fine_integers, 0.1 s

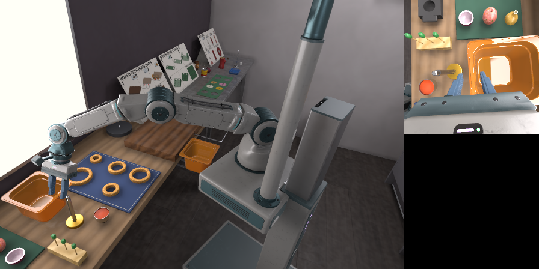R 505 595 107, -15 36 -92, 93 38 0, 40. Base. Camera -286 795 833, 52 -66 -55, -76 -65 7
50534,59504,10650,-15621,-23189,-3094,3998,0,0,0

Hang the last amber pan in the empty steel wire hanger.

50410,59887,9689,-15626,-23178,-3135,3998,-3,-1,0
